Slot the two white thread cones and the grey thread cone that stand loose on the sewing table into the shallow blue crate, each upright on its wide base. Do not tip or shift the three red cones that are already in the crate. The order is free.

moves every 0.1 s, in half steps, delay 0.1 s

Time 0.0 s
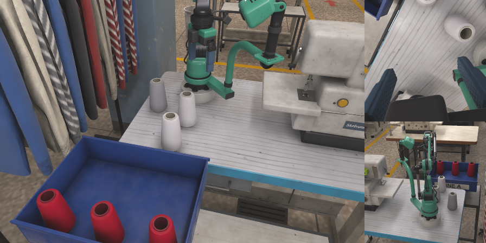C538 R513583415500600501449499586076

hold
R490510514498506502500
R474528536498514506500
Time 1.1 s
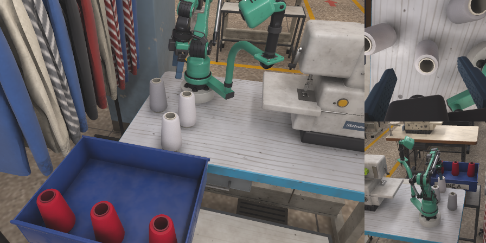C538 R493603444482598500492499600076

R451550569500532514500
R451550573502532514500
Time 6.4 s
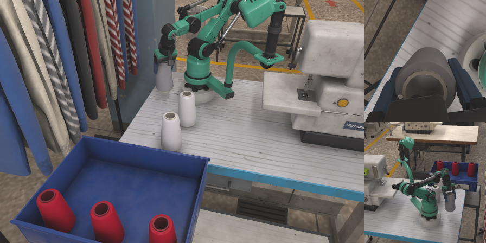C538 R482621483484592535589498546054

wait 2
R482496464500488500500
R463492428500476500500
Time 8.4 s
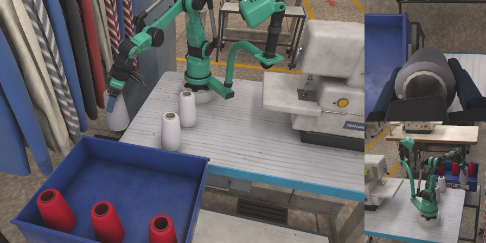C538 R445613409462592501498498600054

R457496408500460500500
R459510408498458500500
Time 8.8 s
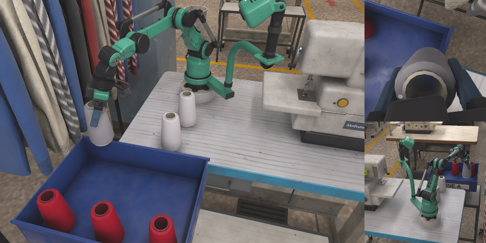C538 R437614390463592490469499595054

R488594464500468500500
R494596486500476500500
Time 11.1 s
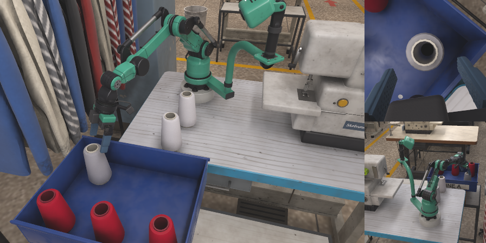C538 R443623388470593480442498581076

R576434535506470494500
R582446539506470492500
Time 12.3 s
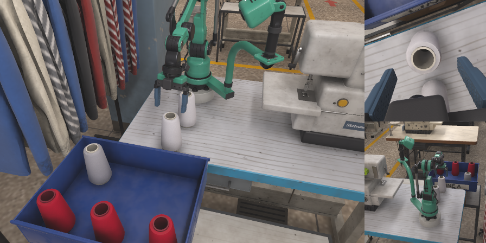C538 R493617411491598482408498538076

R500500500
hold
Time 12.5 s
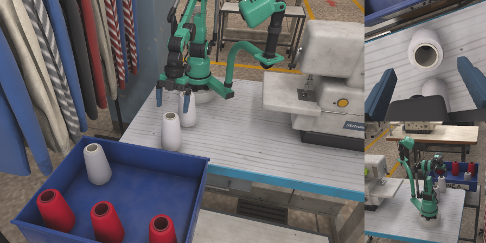C538 R493617411491598482408498538076

R498516496
R496544490
R494564488
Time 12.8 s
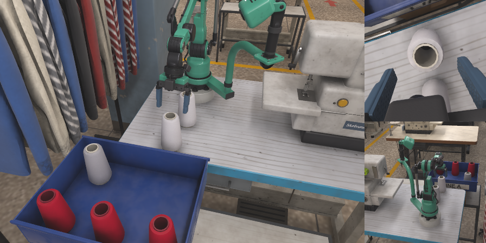C538 R493619410491598482408498538076

R494568486
R494556488
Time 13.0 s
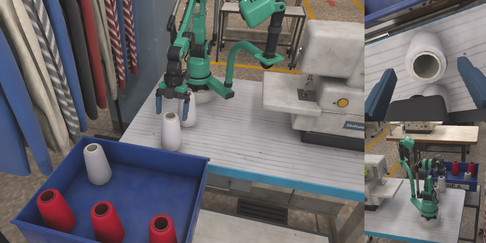C538 R492627409491598482408498538076

R496542490
R498526494
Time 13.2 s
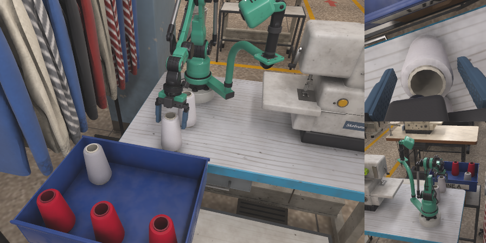C538 R491632408491598482408498538076

R500512498
hold
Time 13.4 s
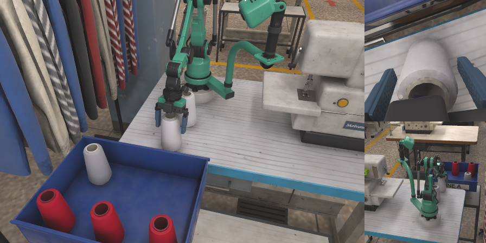C538 R491635407491598482408498538076

hold
R500498500500500500460
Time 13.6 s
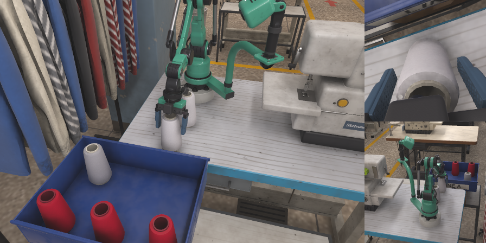C538 R491635407491598482408498538076

R500500500500500500460
R500500500500500500460
hold
R500500500500500500460
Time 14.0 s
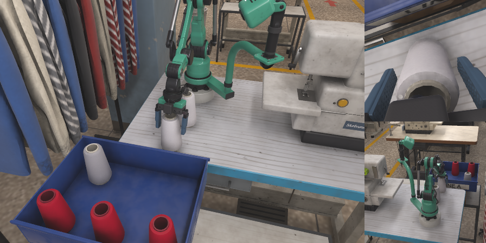C538 R491635407491598482408498538058

R500500500500500500490
R500488500500500500490
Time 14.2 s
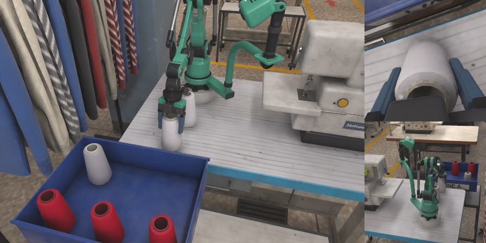C538 R491635407491598482408498538057

R500466500500500500490
R500448502
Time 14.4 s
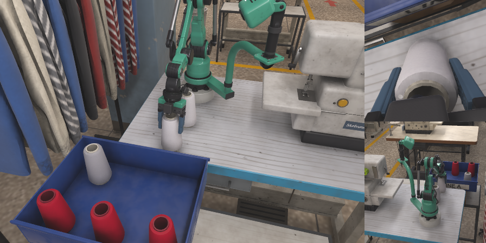C538 R491633407491598482408498538057

R500438502
R500450502
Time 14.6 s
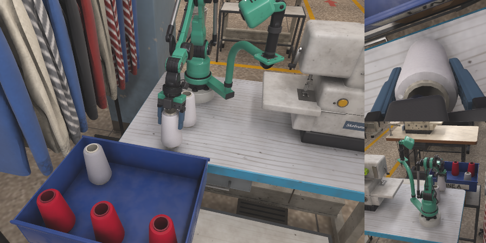C538 R491627407491598482408498538057

R500476500
R500494500
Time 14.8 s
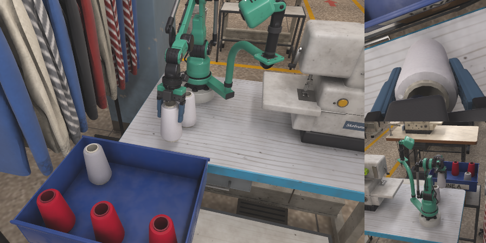C538 R491623408491598482408498538057

hold
hold
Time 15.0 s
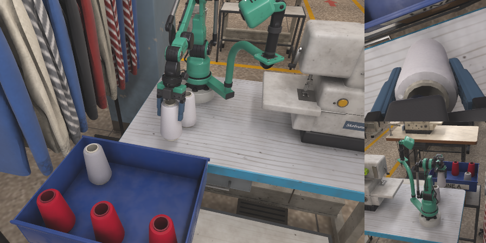C538 R491622408491598482408498538057

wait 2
R502480470500498500500
R503460438500494500500
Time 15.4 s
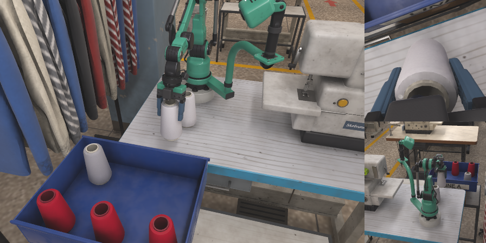C538 R491621406491598482407498538057

R507450416500490500500
R511450408500488500500
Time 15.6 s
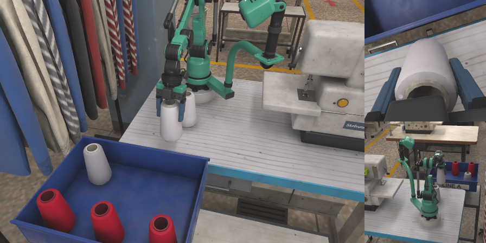C538 R492616397492598482406498535057

R511460402500488500500
R509476396500486500500
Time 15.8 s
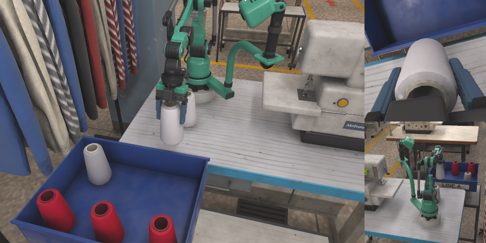C538 R493611387492598482405498531057

R507506400498486500500
R505536410498486500500
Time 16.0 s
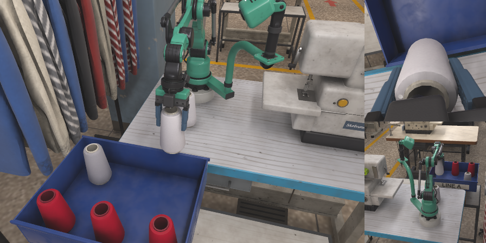C538 R494611376493598482403498526057

R503570434500488500500
R502592456500488500500
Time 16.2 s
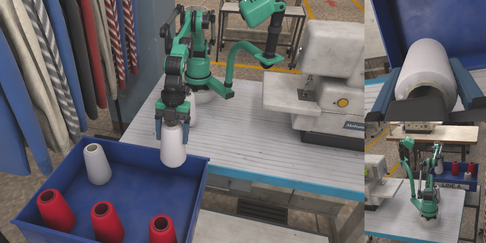C538 R494618369494598481402498521057

R500598476
R498592490500496500500
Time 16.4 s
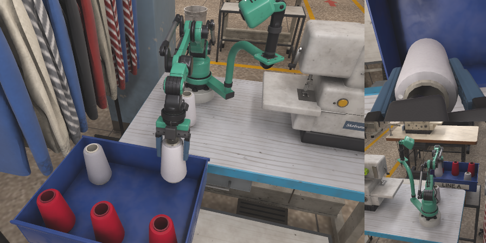C538 R494628366495598481402498518057

R500578496
R500562498500498500500
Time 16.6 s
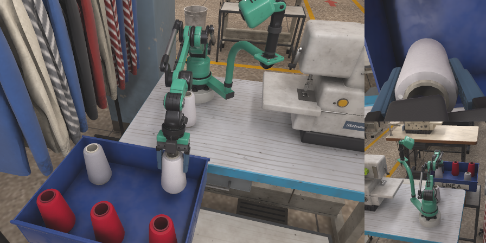C538 R494637365495598481402498518057

R502546500
R502528500
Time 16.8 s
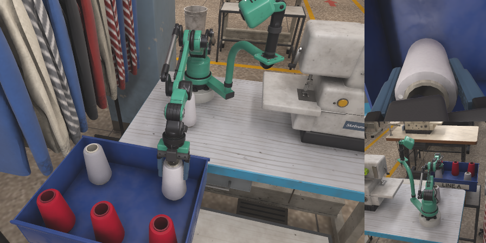C538 R494642365495598481401498517057

R502514500
R500504500
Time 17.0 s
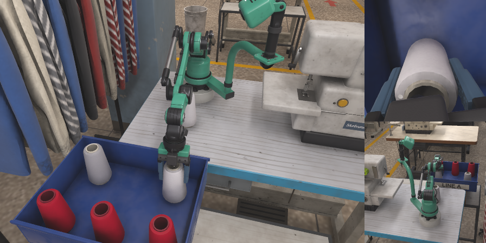C538 R494644365495598481401498517057

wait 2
R500502500500500500520
hold
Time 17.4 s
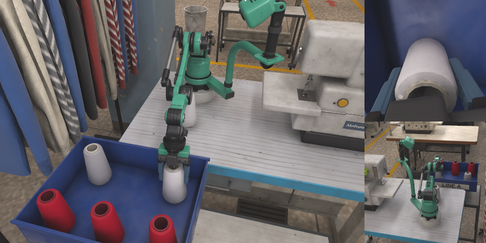C538 R494644365495598481401498517057

hold
hold
